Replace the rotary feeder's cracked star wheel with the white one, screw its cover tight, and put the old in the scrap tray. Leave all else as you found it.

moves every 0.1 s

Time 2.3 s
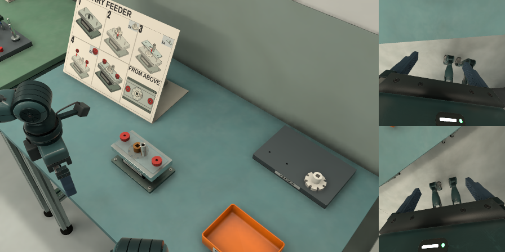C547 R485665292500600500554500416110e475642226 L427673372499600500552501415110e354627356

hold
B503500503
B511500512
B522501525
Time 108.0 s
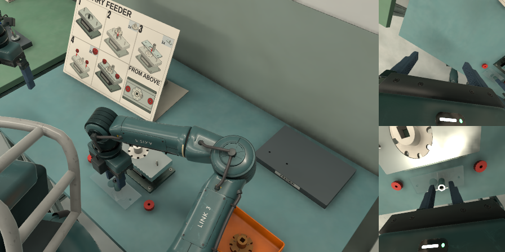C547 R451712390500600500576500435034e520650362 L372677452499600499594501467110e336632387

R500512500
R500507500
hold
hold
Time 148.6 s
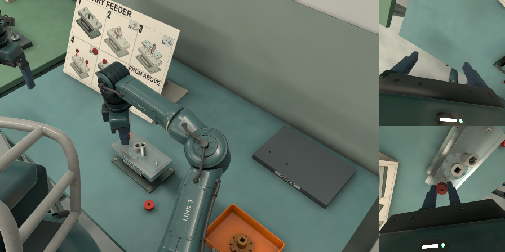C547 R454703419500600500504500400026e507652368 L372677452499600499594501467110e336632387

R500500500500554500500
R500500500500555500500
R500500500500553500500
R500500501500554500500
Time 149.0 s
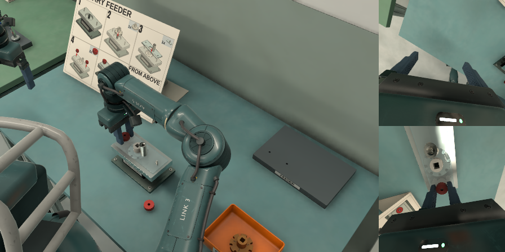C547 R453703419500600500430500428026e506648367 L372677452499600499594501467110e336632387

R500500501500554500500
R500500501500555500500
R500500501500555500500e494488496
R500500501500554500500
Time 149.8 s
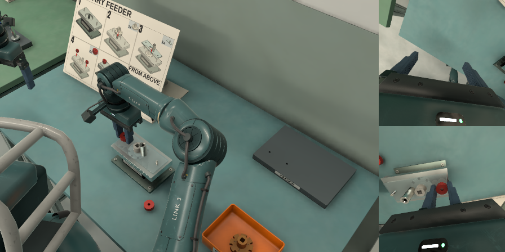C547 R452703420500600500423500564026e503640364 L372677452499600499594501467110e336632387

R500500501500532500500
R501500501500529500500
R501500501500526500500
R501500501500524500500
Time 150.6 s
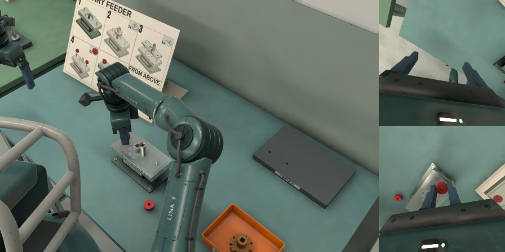C547 R452703421500600500483500598027e500636363 L372677452499600499594501467110e336632387

R500500500500515500500
R500500500500510500500
hold
hold
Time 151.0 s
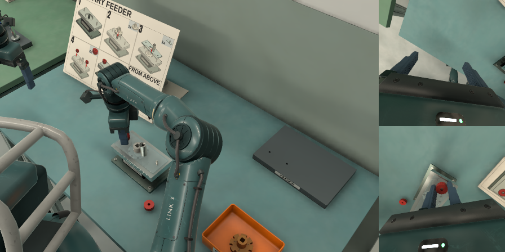C547 R452703421500600500493500600027e500636362 L372677452499600499594501467110e336632387

R500500500499502499514
R500499500499501499508
R500494500
R500486500500500500507
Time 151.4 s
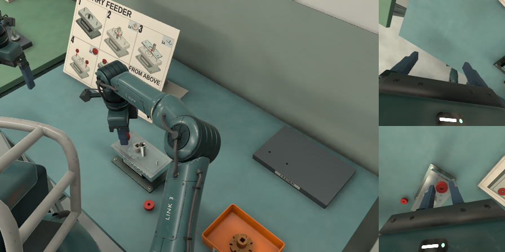C547 R452701421501600499493501600035e499635362 L372677452499600499594501467110e336632387

R501473498500496500500e498488493
R503465492500491500500
R509475475500486500500
R517490459500483500500
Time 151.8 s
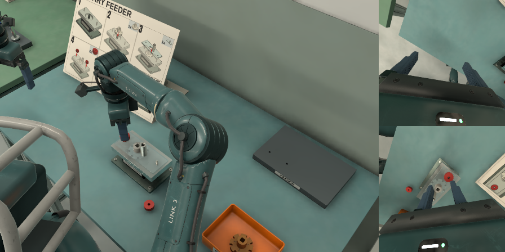C547 R455690413501600499478501597042e502629357 L372677452499600499594501467110e336632387

R522497450500482500500
R522499448499481500500
R522500449499481500500
R521502450499482500500
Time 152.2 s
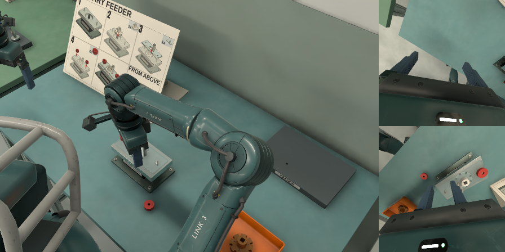C547 R463690394501600500455501589042e520625344 L372677452499600499594501467110e336632387

R519508455499484500500
R516516463499488500500
R511524477499493500500
R506530488
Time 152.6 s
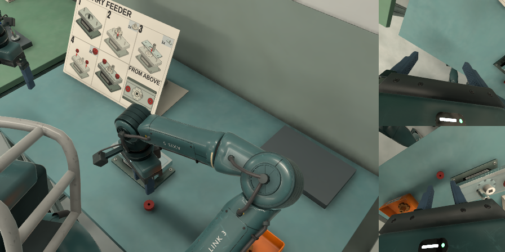C547 R469696378501600500439501579042e531627335 L372677452499600499594501467110e336632387

R502533495e502507506
R500532498
R500524499
R500515500
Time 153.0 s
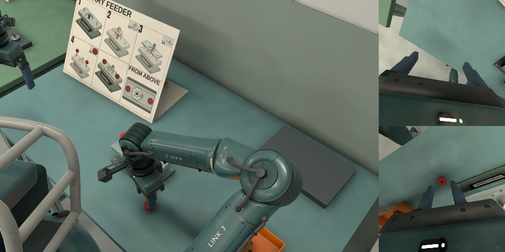C547 R470709376501600499439501579042e532630338 L372677452499600499594501467110e336632387

R500509500
R499505500
hold
R500501501
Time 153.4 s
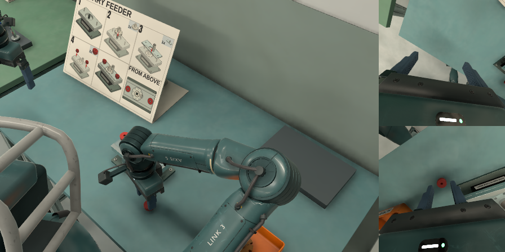C547 R470711376501600499439501579042e531631340 L372677452499600499594501467110e336632387

hold
R500501500
hold
hold
R500501500501497501496
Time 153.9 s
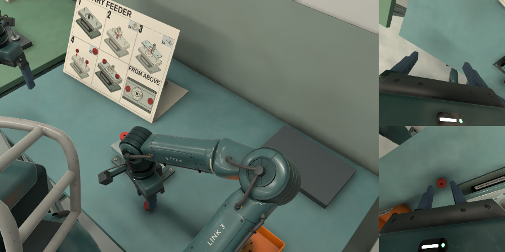C547 R470712376501600499438501579040e531631340 L372677452499600499594501467110e336632387

R501503500501494501500
R502505500500490500500
R501507500500487500500
R501510500500489500500
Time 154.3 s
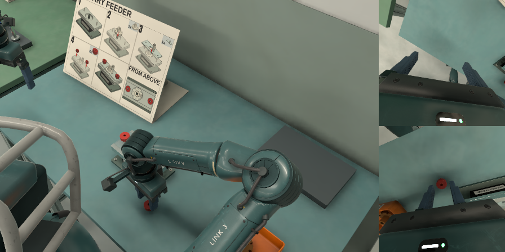C547 R470714376500600500427500568038e533633340 L372677452499600499594501467110e336632387

R502513499500493500500
R501514500
R500512500500495500500
R500507500500477500500
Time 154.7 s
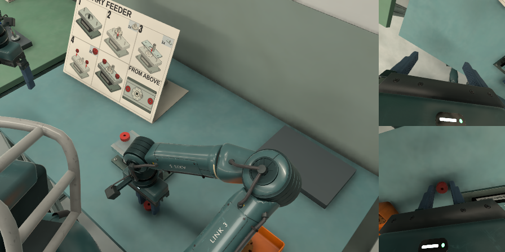C547 R471720376500600500420501560038e533636343 L372677452499600499594501467110e336632387

R500502500500457500500e506509502
R500500500500447500500
R500500500500445500500
R500500500500445500500
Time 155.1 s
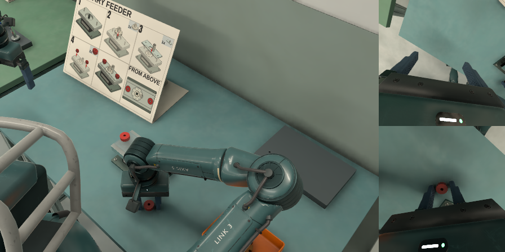C547 R471720375500600500401500485038e536642344 L372677452499600499594501467110e336632387

R500500500500445500500e505511503
R500500500500445500500
R500500500500445500500
R500500500500445501500e505511501
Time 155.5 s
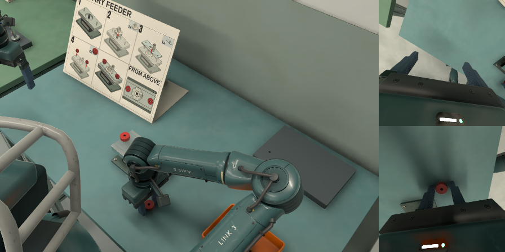C547 R472720375500600500444500417038e538647345 L372677452499600499594501467110e336632387

R500500500500449500500
R500500500500468500500
hold
hold
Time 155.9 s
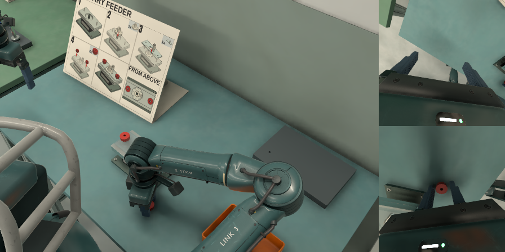C547 R472720375500600500479500402038e539650346 L372677452499600499594501467110e336632387

R500500500500500500479
hold
hold
hold
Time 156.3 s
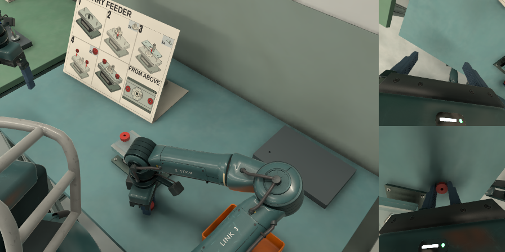C547 R472720375500600500480500402027e539650346 L372677452499600499594501467110e336632387

hold
hold
R500494500
R500487500
R500475500
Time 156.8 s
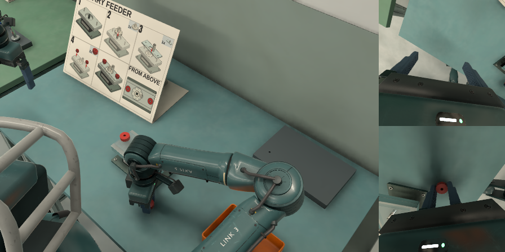C547 R472717375500600500480500402027e539649345 L372677452499600499594501467110e336632387

R501464500
R501456501e497480489
R500455502500499500500
R501464508500495500500
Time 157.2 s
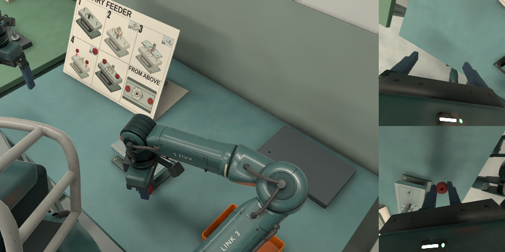C547 R473700376499600501480500402027e538641341 L372677452499600499594501467110e336632387

R503477515500490500500
R503489518500486499500
R503497518500484499500
R503500519500483500500
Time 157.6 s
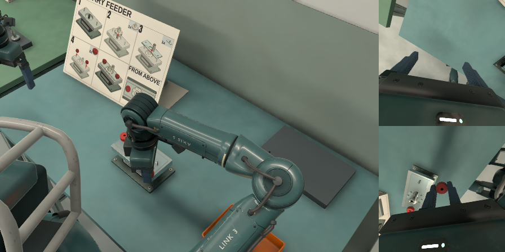C547 R474693383500600500499500400027e536642343 L372677452499600499594501467110e336632387

R503500519500482500500
R503500518500482500500
R503500518500483500500
R504500518500484500500e496503507
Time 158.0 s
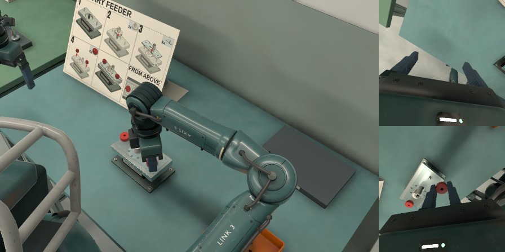C547 R476693390500600500523500403027e535645348 L372677452499600499594501467110e336632387

R504501517501485500500e496503506
R503504515501487500500e497505506
R502507511500490500500
R501508507
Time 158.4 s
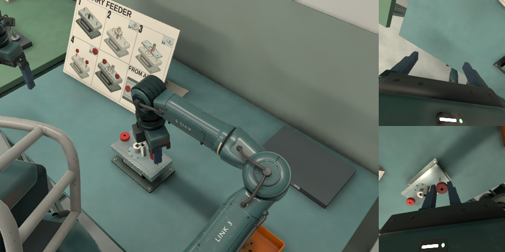C547 R477694398499600500544500410027e533647350 L372677452499600499594501467110e336632387

R500508503
R500506501
R500504500
hold
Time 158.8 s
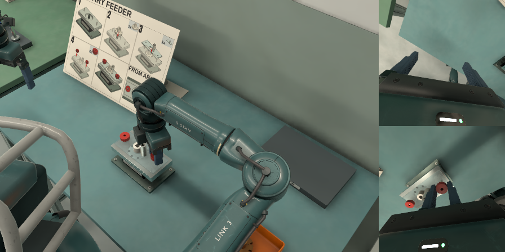C547 R477697399500600500545500411027e534648351 L372677452499600499594501467110e336632387

R500501500
hold
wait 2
R500501501
R500503501
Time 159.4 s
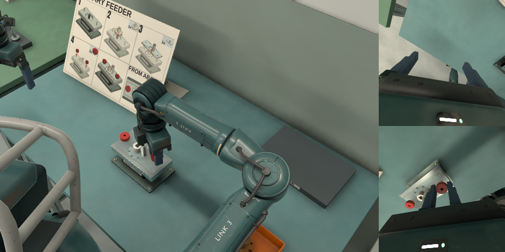C547 R477698399499600500545500411027e534648351 L372677452499600499594501467110e336632387

R500505501
R500505501
R500505500
R500505500
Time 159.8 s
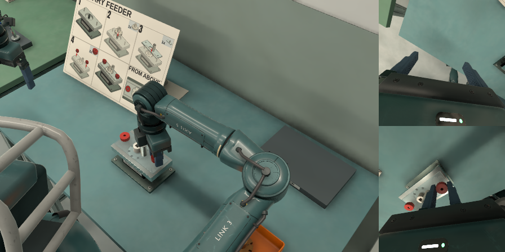C547 R477700399500600500545500411027e534649351 L372677452499600499594501467110e336632387

R500506500
R500508500
R500500501
R500500500
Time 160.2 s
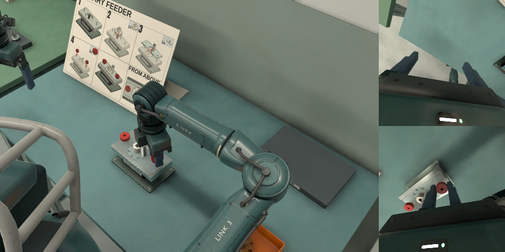C547 R478700399500600500545500411027e534650351 L372677452499600499594501467110e336632387

hold
hold
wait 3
R500502500
R500504499
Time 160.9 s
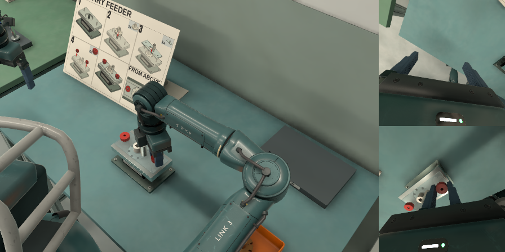C547 R477700399500600500545500411027e534650351 L372677452499600499594501467110e336632387

R500506499
R500506500
R500503500
hold
hold
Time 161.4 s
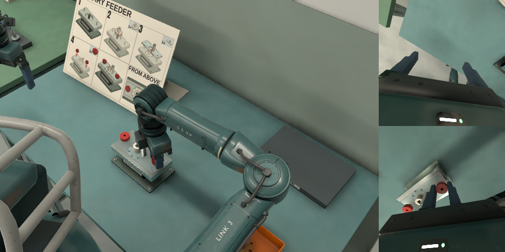C547 R478702399500600500545500411027e534650351 L372677452499600499594501467110e336632387

R500501500500521500500
R500502500500543500500
R500502500500552500500
R500502500500552500500e497488496
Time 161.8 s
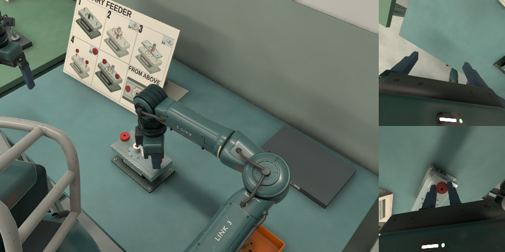C547 R477702398500600500496500400027e534648351 L372677452499600499594501467110e336632387

R500502500500552500500
R500502500500552500500
R500502500500552500500
R500502500500553500500e496488496
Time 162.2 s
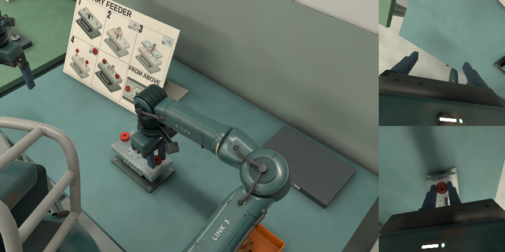C547 R477702398500600500434500425027e533644349 L372677452499600499594501467110e336632387

R500502500500553500500
R500502501500552500500
R500502501500552500500
R500502501500553500500e493486496
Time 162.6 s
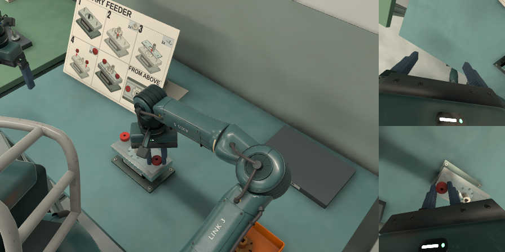C547 R476702398500600500400500493027e531639347 L372677452499600499594501467110e336632387

R500502501500552500500
R500502501500553500500
R500502501500553500500
R500502501500553500500
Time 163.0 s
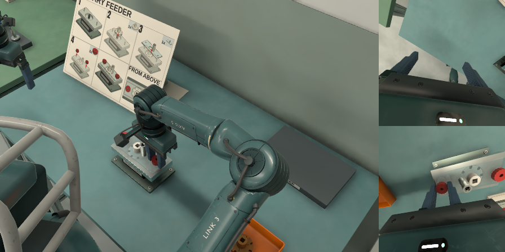C547 R475702399500600500432500573027e528633346 L372677452499600499594501467110e336632387

R500502500500552500500e489485494
R500502500500552500500
R500502500500553500500
R501502500500549500514
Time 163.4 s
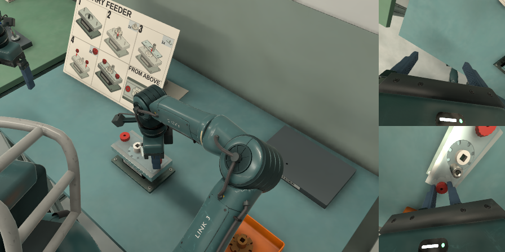C547 R476702400500600500502500600027e523627343 L372677452499600499594501467110e336632387

R501502500500531500507
R500501501500511500500
hold
R500500500500496500500
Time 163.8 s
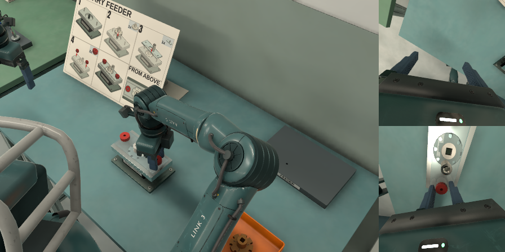C547 R476702400500600500530500595034e521625343 L372677452499600499594501467110e336632387

R500500500500477500500
R500500500500457500500
R500500500500448500500
R500500500500447500500e510513504
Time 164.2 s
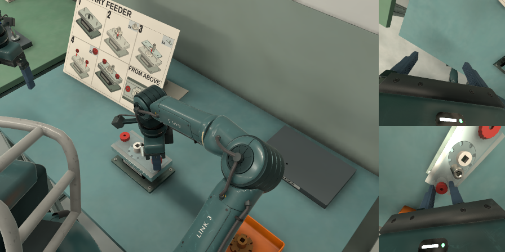C547 R475702400500600500478500597034e525629344 L372677452499600499594501467110e336632387

R500500500500446500500
R500500500500446500500
R500500500500446500500
R500500500500446500500e507512505
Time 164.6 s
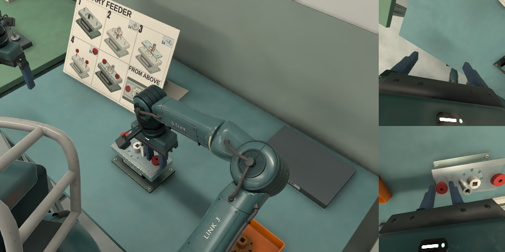C547 R475702399500600500419500559034e529636346 L372677452499600499594501467110e336632387

R500501500500446500500
R500501500500446500500
R501500500500446500500
R501500500500447500500e504510503
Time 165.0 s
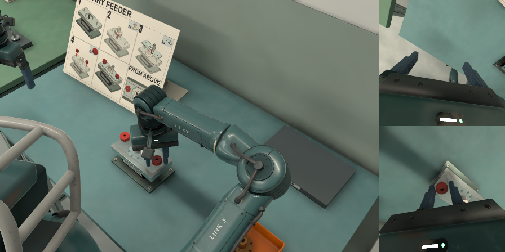C547 R476702398500600500404500471034e532641348 L372677452499600499594501467110e336632387

R500500500500447500500
R499500500500446500500
R500500500500446500500
R500500500500446500500e503510503
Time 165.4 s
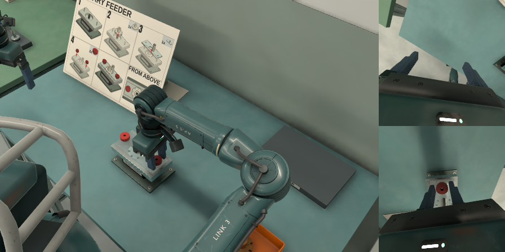C547 R477702398500600500455500411034e533646350 L372677452499600499594501467110e336632387

R500501500500446500500
R500501500500446500500
R500500500500447500500
R500500500500446500500e501507503
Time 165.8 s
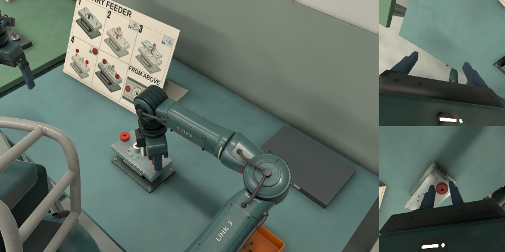C547 R478702399500600500524500403034e535651351 L372677452499600499594501467110e336632387

R500500500500446500500
R500500500500446500500
R500500500500446500500
R500500500500446500500e501507502
